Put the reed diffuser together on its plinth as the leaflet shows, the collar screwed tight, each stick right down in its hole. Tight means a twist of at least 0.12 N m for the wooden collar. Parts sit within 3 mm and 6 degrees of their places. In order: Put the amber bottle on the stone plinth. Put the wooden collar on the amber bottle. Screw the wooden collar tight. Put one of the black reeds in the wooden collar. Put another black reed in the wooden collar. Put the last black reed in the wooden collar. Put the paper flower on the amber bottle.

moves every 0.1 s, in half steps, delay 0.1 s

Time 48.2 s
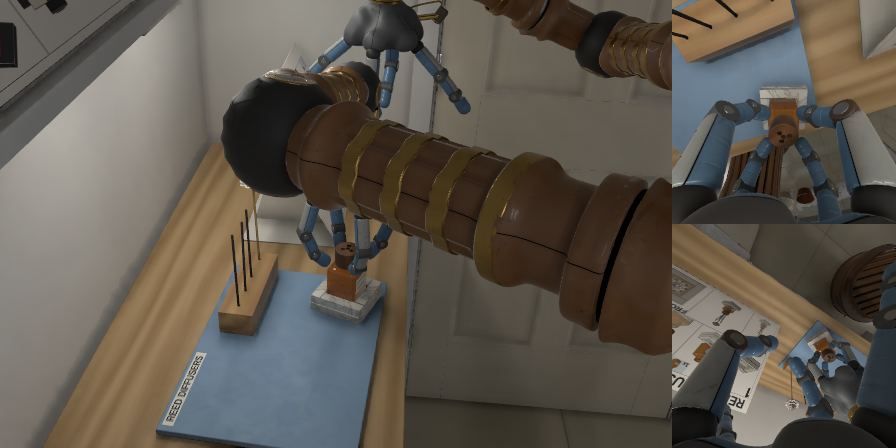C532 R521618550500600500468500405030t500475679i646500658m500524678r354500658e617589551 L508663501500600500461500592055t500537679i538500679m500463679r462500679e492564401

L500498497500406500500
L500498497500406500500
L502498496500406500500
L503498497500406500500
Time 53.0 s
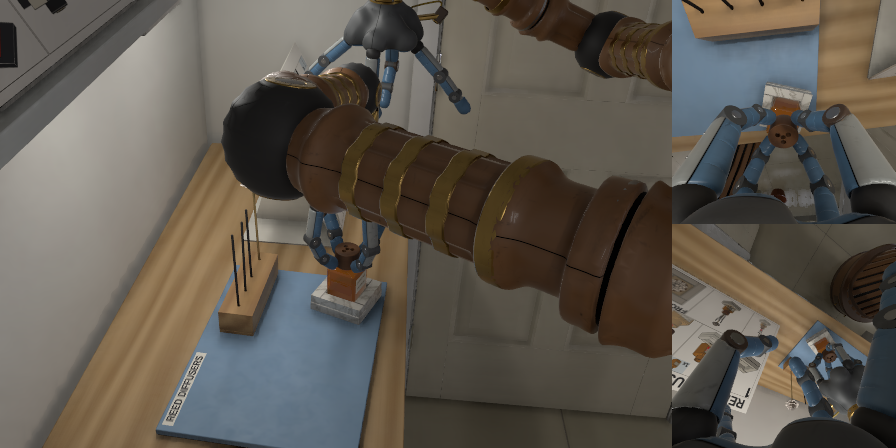C532 R521618550500600500468500405030t500475679i646500658m500524678r354500658e616589551 L508663500500600499448501586037t500528679i529499679m499471678r472500679e492565401

L500500497501502501500
L500500497500516500500t500496498
L500500497500530500500i492500497m501507497r508500497
L500502497500536500500t500495497m501508496
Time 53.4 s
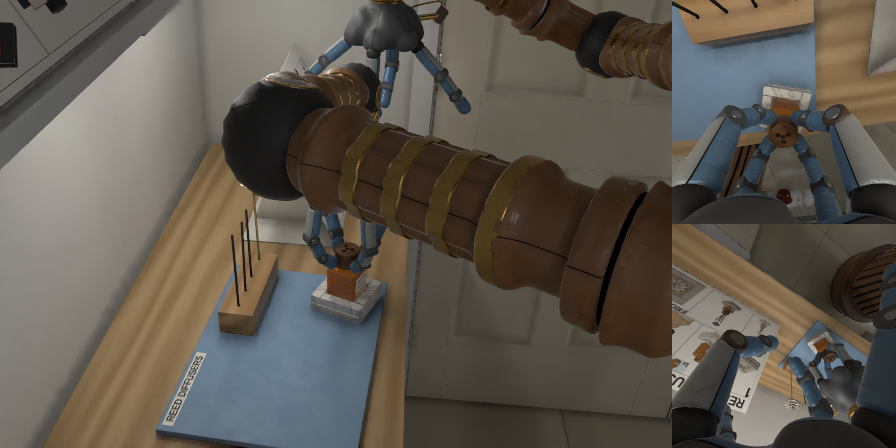C532 R521618550500600500468500405030t500475679i646500658m500524678r354500658e616589551 L508663500500600500453500588038t500528679i529500679m499471679r472500679e492565401

L500502497500538500500i491501496r509500496
L502502496500538500500t500494498i490501496m502509496r510499496
L502502496501538501500
L500502497501538501500
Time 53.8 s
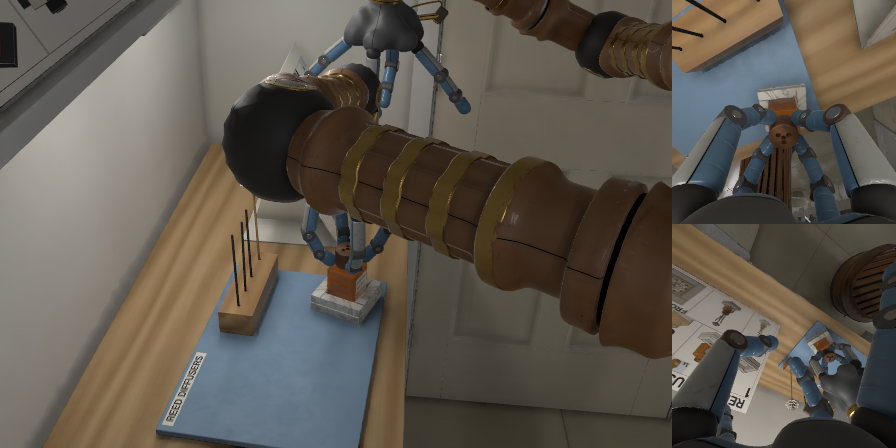C532 R521618550500600500468500405030t500475679i646500658m500524678r354500658e616589551 L509663501500600500480500598037t500528679i529500679m499471678r472501679e492565401

L500502497500538500500t500494497r509500496
L500502497500540500500
L500502497500540500500
L500502497500538500500
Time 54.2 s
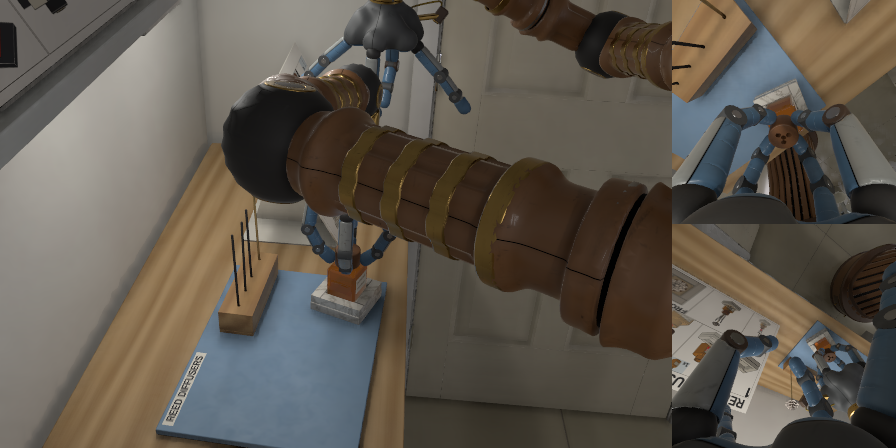C532 R521618550500600500468500405030t500475679i646500658m500524678r354500658e616589551 L509664501500600500513500599037t500528679i529500679m500471678r472500679e492565401

L500502497500538500500
L500500497500538500500
L500500497500538500500
L500502497500538500500
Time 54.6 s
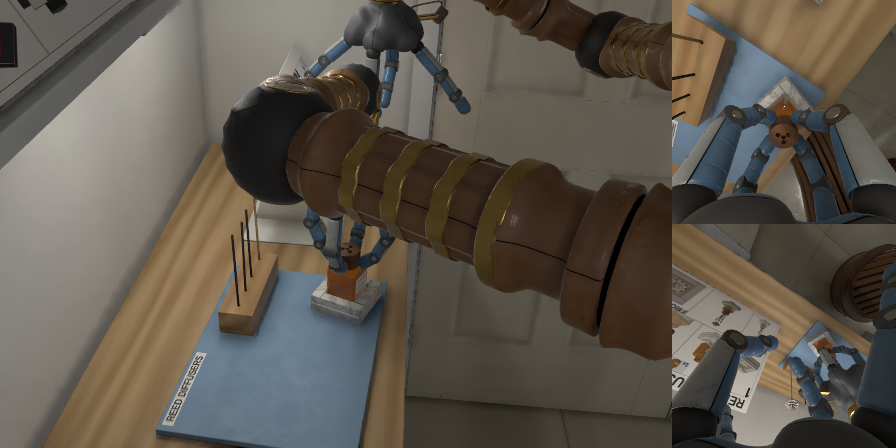C532 R521618550500600500468500405030t500475679i646500658m500524678r354500658e616589551 L509664500500600500541500591037t500528679i529500679m500471678r472500679e492566401

L500502497500538500500
L500502497501538501500
L500502497501534501500i490499496m500508497
L500500497500522500500
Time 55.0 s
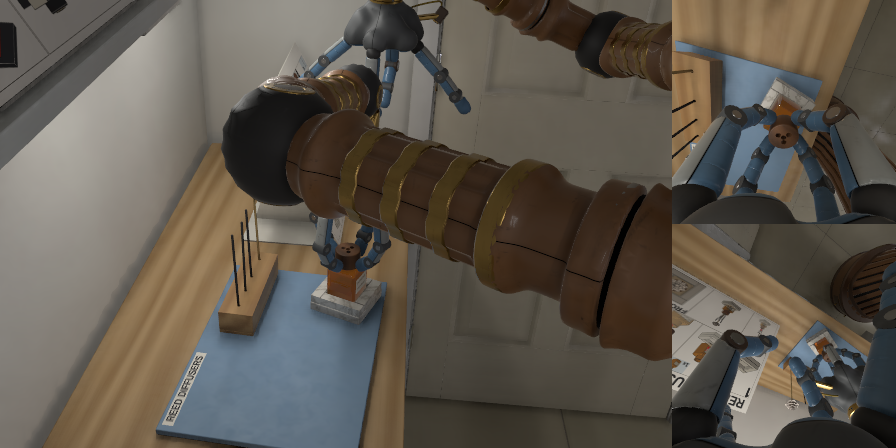C532 R521618550500600500468500405030t500475679i646500658m500524678r354500658e616589551 L509664500500600500566500575037t500528678i529500679m500471678r472500679e492566400

hold
L500502497
hold
L500502497500502500500
L500502497500516500500
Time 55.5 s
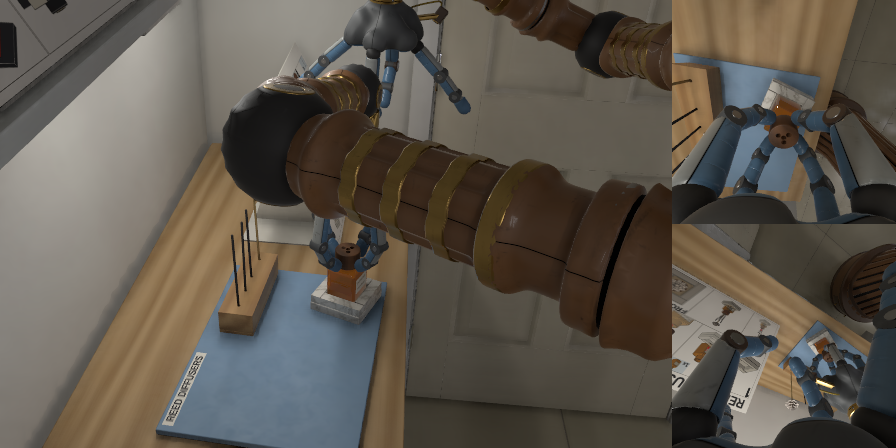C532 R521618550500600500468500405030t500475679i646500658m500524678r354500658e616589551 L509664500500600500570500571037t500528678i528499679m499471678r472500679e492566400

L500502497500530500500
L500504497500536500500
L500504497500538500500
L500504497501540501500
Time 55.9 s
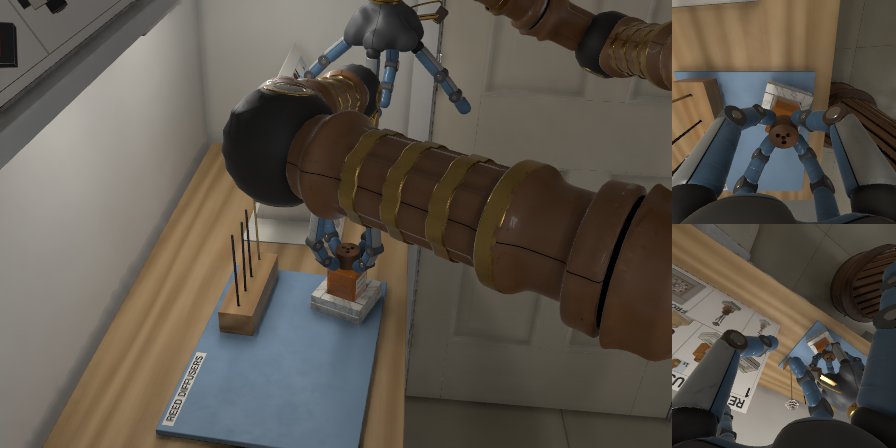C532 R521618550500600500468500405030t500475679i646500658m500524678r354500658e616589551 L509664500500600500581500559037t500528678i528499679m499471678r472501679e492566400

L500504497501540501500
L500504497500538500500
L500504497500538500500
L500504497500538500500
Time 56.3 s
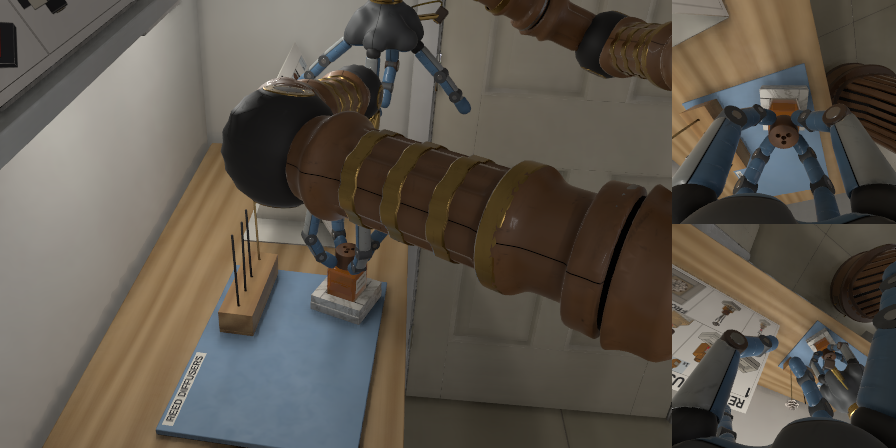C532 R521618550500600500468500405030t500475679i646500658m500524678r354500658e616589551 L509664500500600500596500529037t500528678i528499679m499471678r472501679e491566400

L501504499500538500500
L501504499500538500500
L500504497500538500500
L500504497500538500500i491501496m502508496
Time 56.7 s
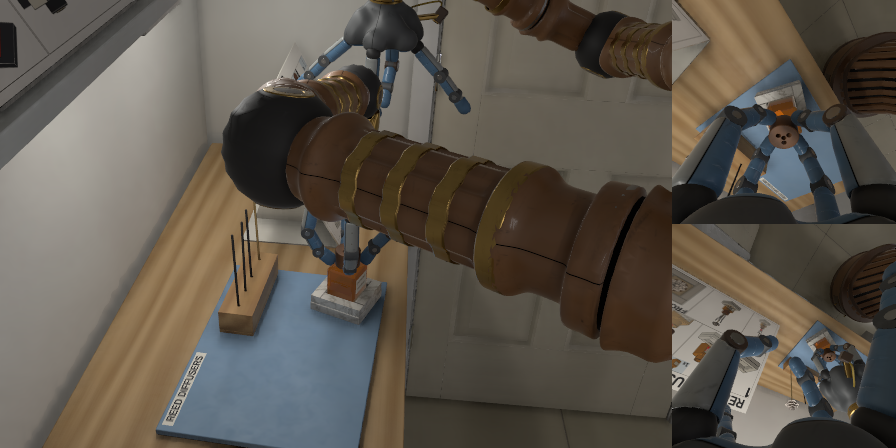C532 R521618550500600500468500405030t500475679i646500658m500524678r354500658e616589551 L509664500500600500600500500037t500528678i528499679m499471678r472501679e492567400

L500504497500538500500
L500504497500538500500
L500504497500536500500
L500504497500522500500
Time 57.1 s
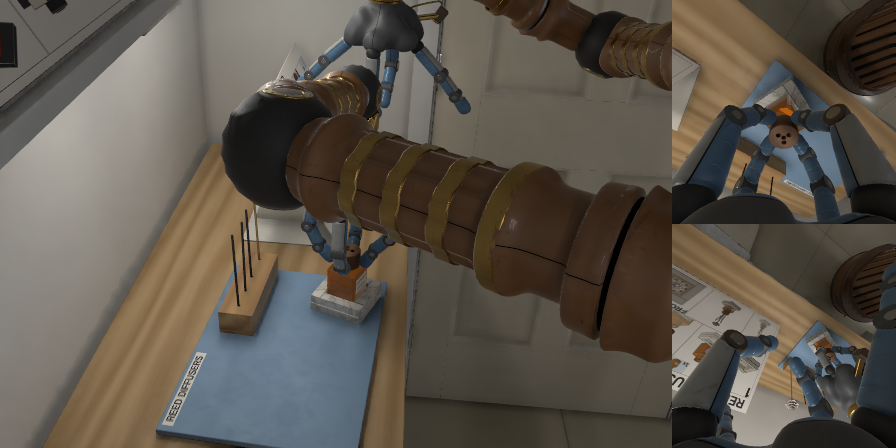C532 R521618550500600500468500405030t500475679i646500658m500524678r354500658e616589551 L509664500500600500596500471037t500528678i528500679m500472678r472501679e491567400

L500504497500508500500
hold
hold
L501504499501516501500
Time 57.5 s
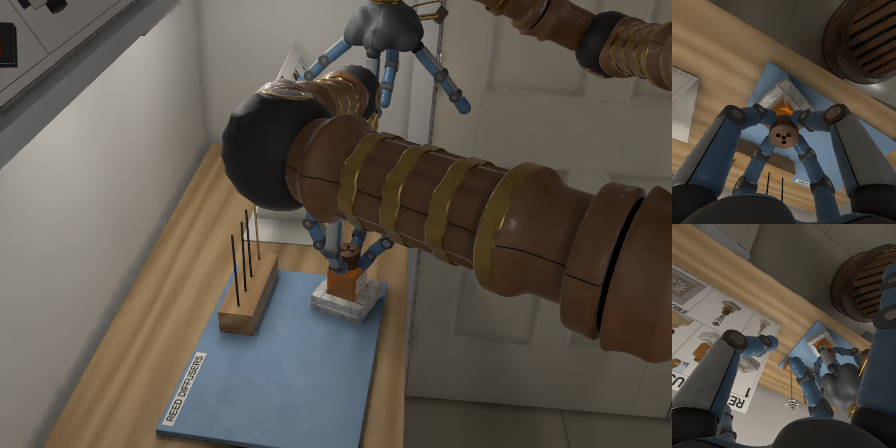C532 R521618550500600500468500405030t500475679i646500658m500524678r354500658e616589551 L509664500500600500592499461037t500528678i528500679m500472678r472501679e491567400

L501504499501532501500
L501504499500538500500
L501504499500538500500
L501504499500538500500
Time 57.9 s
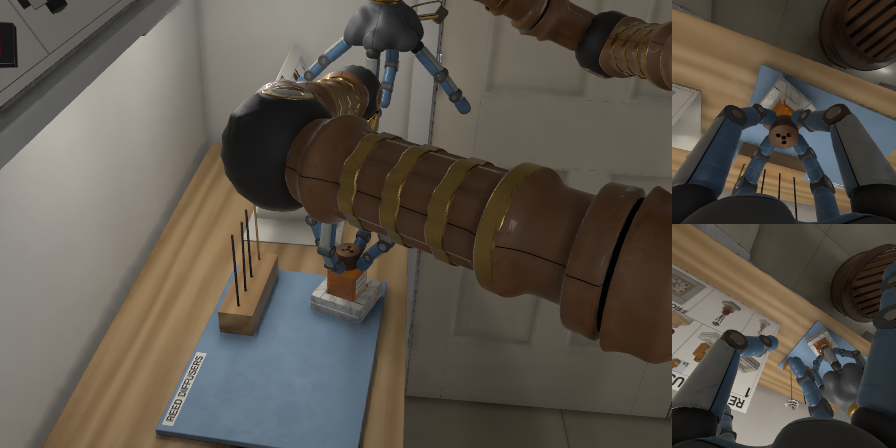C532 R521618550500600500468500405030t500475679i646500658m500524678r354500658e616589551 L509664500500600500583500444037t500528678i528500679m500472678r472501679e491567400

L500504497500538500500
L501504499500538500500
L501504499501540501500
L501506499501540501500i491499496m500507497
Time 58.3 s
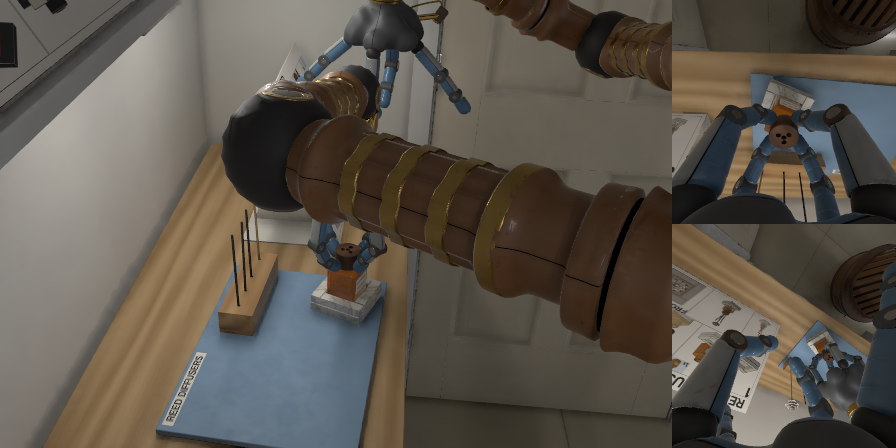C532 R521618550500600500468500405030t500475679i646500658m500524678r354500658e616589551 L508664500501600500566500425037t500528679i529500679m500472678r472501679e492567400

L500506497500538500500
L500506497500538500500
L501506499500538500500
L501506499500538500500
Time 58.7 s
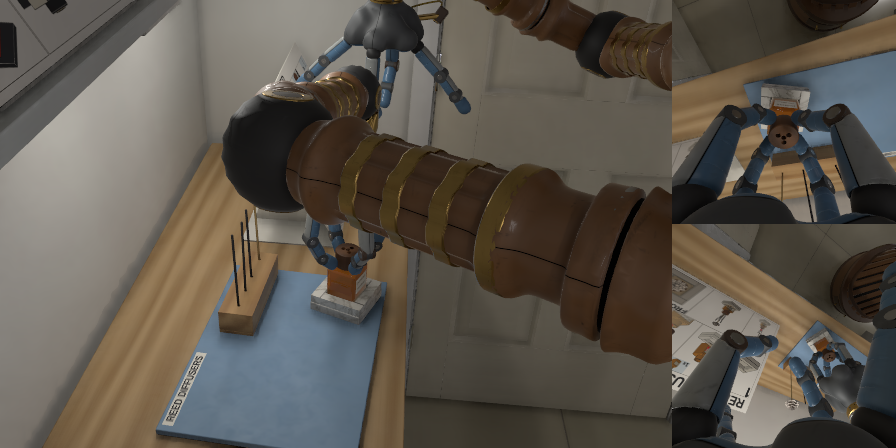C532 R521618550500600500468500405030t500475679i646500658m500524678r354500658e616589551 L508664500500600500537500407037t500528678i529500679m500472678r472501678e491567400

L501506499501538501500
L501504499501538501500
L501504499500536500500
L501506499500522500500
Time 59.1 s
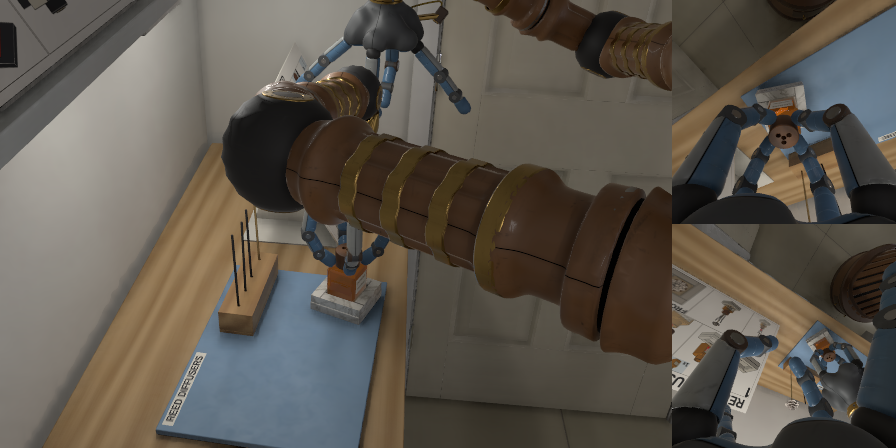C532 R521618550500600500468500405030t500475679i646500658m500524678r354500658e616589551 L508664500500600500509500400037t500528678i529500679m500472678r472501678e491567400

L503504497500508500500
hold
hold
L501502499
Lt500495498i493499498m500505498r507500497
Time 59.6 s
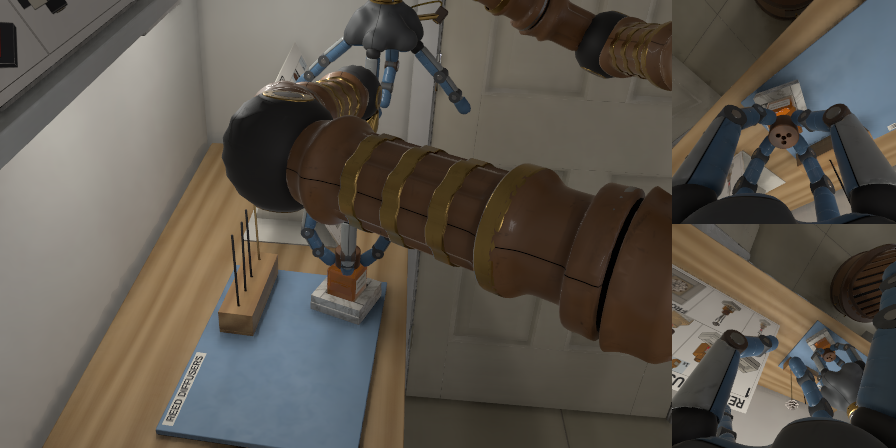C532 R521618550500600500468500405030t500475679i646500658m500524678r354500658e616589551 L508664500500600500499500400037t500528679i529500679m500471678r472501678e492568400

Lt500498499i498500499m500502499r502500499
Lt500501500i501500500m500499500r499500500
L501502499t500501500m500499500r499500500
Lt500502500i501500500m500498500r498500500
Lt500502500i502500500m500497500r498500500
Lt500506500i506500500m500494500r493500500
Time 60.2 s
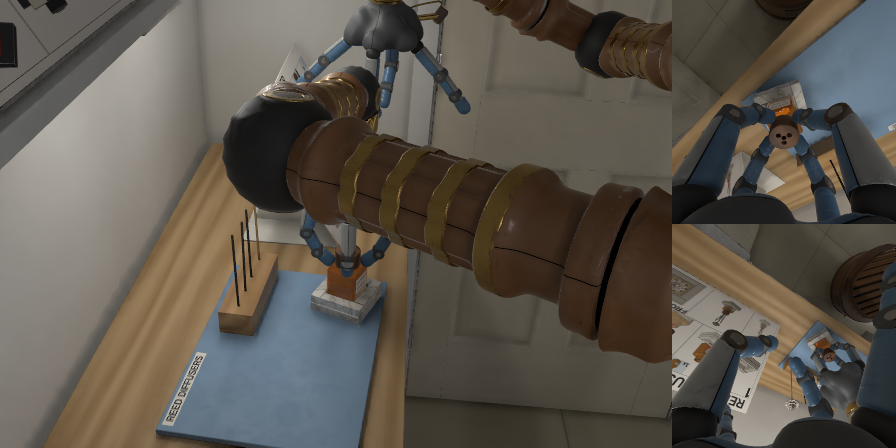C532 R521618550500600500468500405030t500475679i646500658m500524678r354500658e616589551 L508664501500600500499500400042t500531679i530500679m500470678r470501679e492568400

Lt500507500i509500500m500494501r493499500
Lt500505500i509500500
Li503500500m500497501
L503496497501498501500
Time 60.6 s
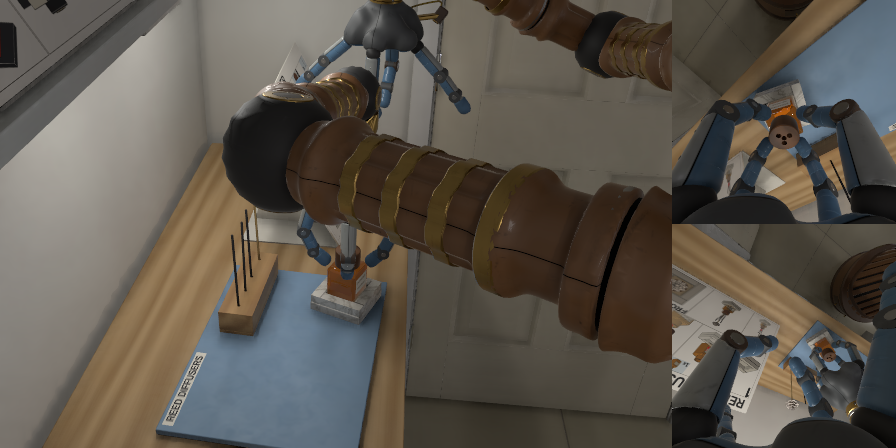C532 R521618550500600500468500405030t500475679i646500658m500524678r354500658e616589551 L508665501500600500499500400054t500538679i538500679m500464678r464500679e492568400

L501494499500484500500r499500500
L500492497500466500500i499500500
L502494496500440500500
L502496496500416500500
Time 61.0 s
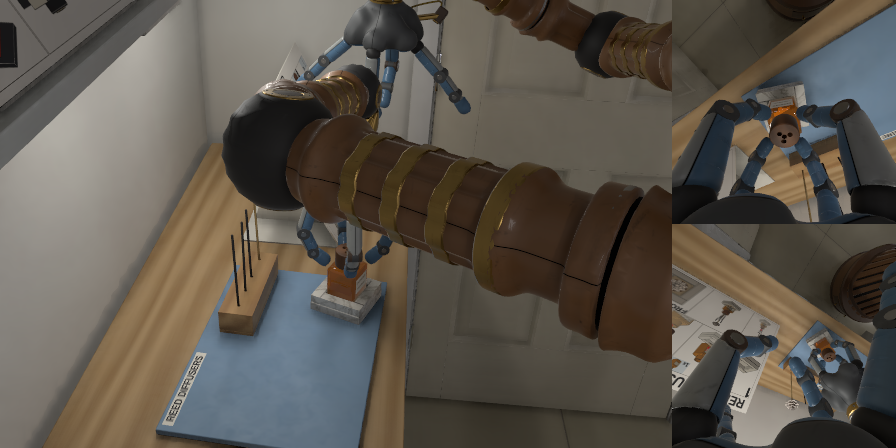C532 R521618550500600500468500405030t500475679i646500658m500524678r354500658e616589551 L508664501500600500512500401056t500538679i538500679m500463679r463500679e492567400

L500498497500408500500
L501498499501406501500
L503498497501406501500
L502496496500406500500
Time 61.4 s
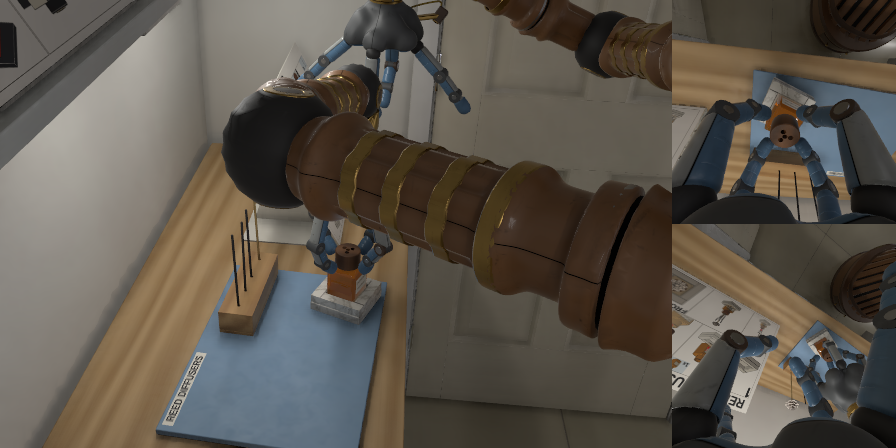C532 R521618550500600500468500405030t500475679i646500658m500524678r354500658e616589551 L508664501500600500578500437056t500538679i538500679m500463679r462500679e492567401

L500496497500406500500
L500498497500406500500
L502498496501406499500
L502498496503406500500
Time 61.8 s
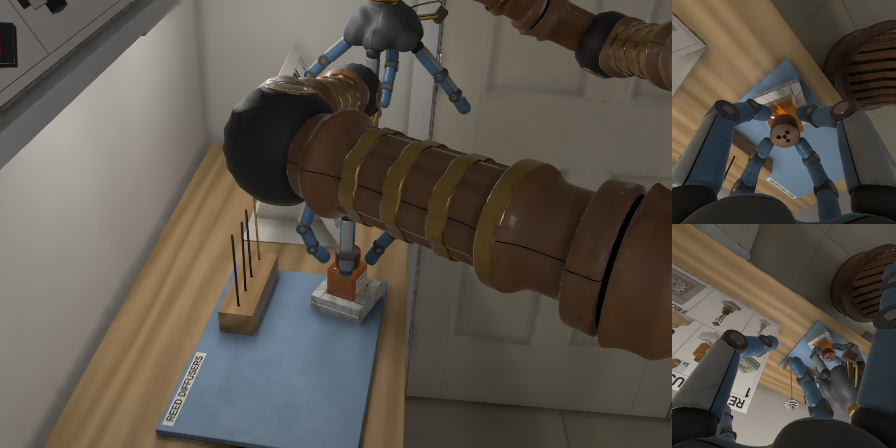C532 R521618550500600500468500405030t500475679i646500658m500524678r354500658e616589551 L508664501500600499600500505056t500538679i538500679m500463679r462500679e492566401

L503498497501406501500
L503498497500406500500
L503498497500406500500
L501498499500406500500
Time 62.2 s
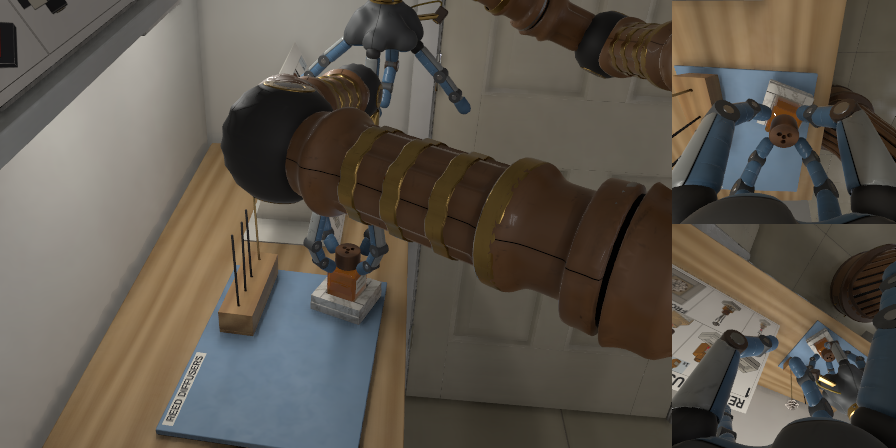C532 R521618550500600500468500405030t500475679i646500658m500524678r354500658e616589551 L509663501500600500571500570056t500538679i538500679m500463679r462500679e492565401

L501498499500406500500
L500498497500406500500
L502498496500406500500
L502498496500406500500
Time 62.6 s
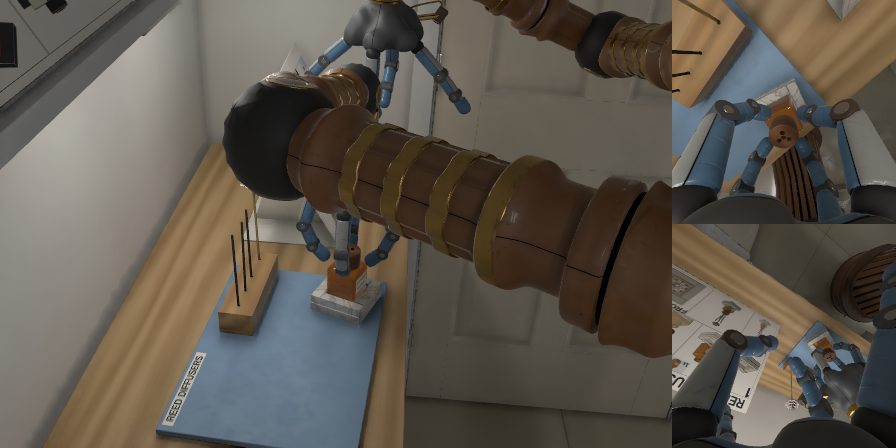C532 R521618550500600500468500405030t500475679i646500658m500524678r354500658e616589551 L508663501500600500515500599056t500538679i538500679m500463679r462500679e492565401

L502498496501406501500
L500498497501406501500
L501498499500406500500
L501498499500412500500
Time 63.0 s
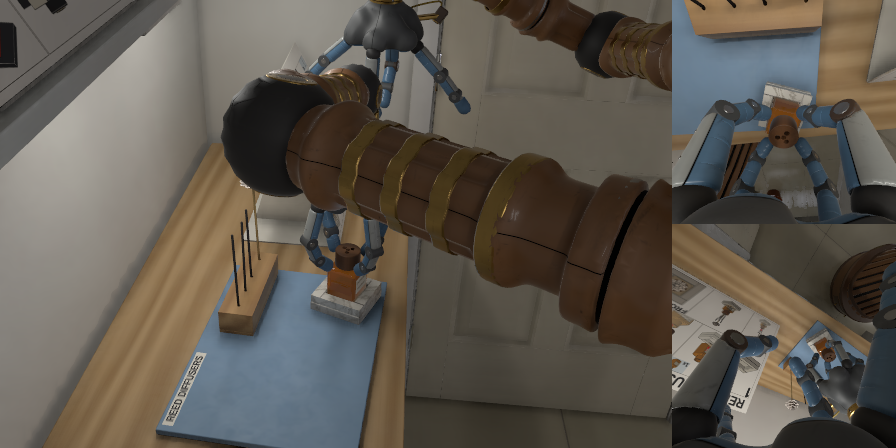C532 R521618550500600500468500405030t500475679i646500658m500524678r354500658e616589551 L508664501500600500438500579056t500538679i538500679m500463679r462500679e492564401

L501496499500446500500
L500496497500482500500
L502498496
hold
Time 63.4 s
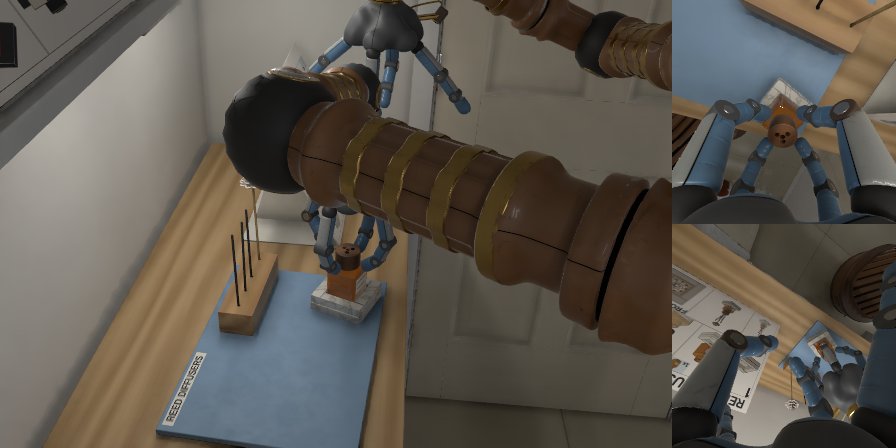C532 R521618550500600500468500405030t500475679i646500658m500524678r354500658e616589551 L508663501500600500416500554056t500538679i538500679m500463679r462500679e492563401

Lt500497500i498500500m500503500r502500500
Lt500495500i496500500m500505500r505500500
Lt500495500i496500500
Lt500495500i495500500m500505500r505500500
Lt500495500i495500500m500505500r505500500
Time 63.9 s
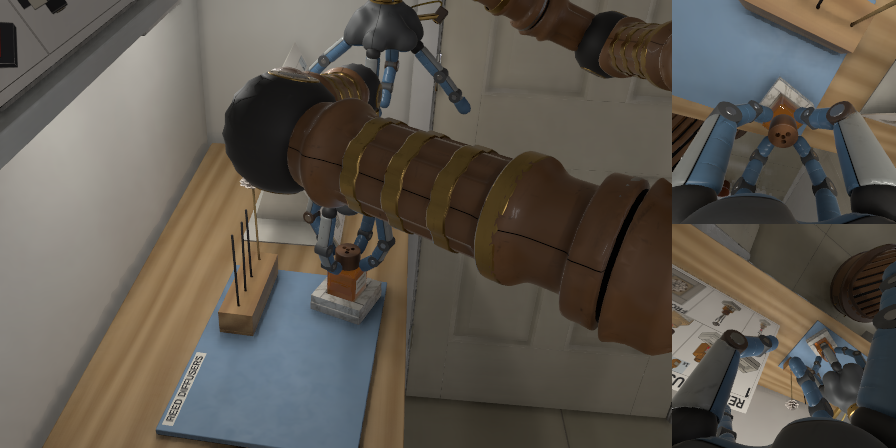C532 R521618550500600500468500405030t500475679i646500658m500524678r354500658e616589551 L508664501500600500416500554046t500533679i534500679m500467679r467500679e492563401

Lt500495500i495500500m500505500r505500500
Lt500495500i495500500m500502500r505500500
Lt500500499i498500500m500500499r505500500
Lt500498499i497500499m500505498r503500499
Lt500494497i493500496m500510496r507500496
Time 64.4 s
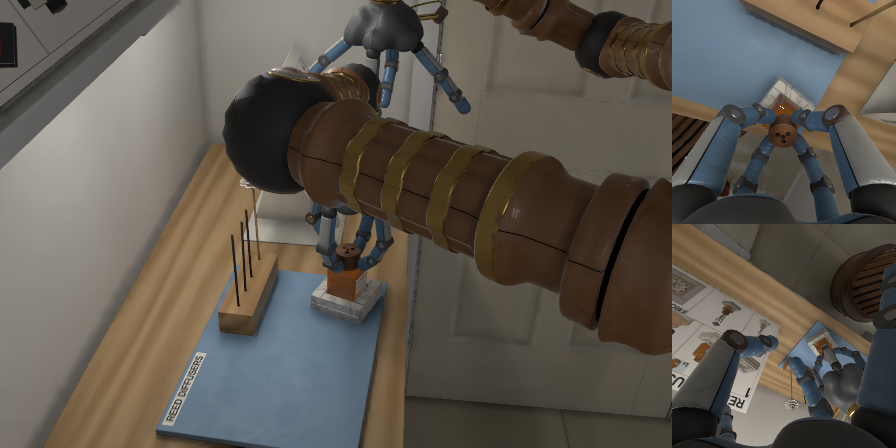C532 R521618550500600500468500405030t500475679i646500658m500524678r354500658e616589551 L508663501500600500416500554040t500529679i530500679m500469679r472500680e492563401

Lt500493497i491500495m500511495r508500495
Li491500496m500510496r508500496
hold
hold
Lm501510496
hold
hold
L500496497
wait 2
L503496497
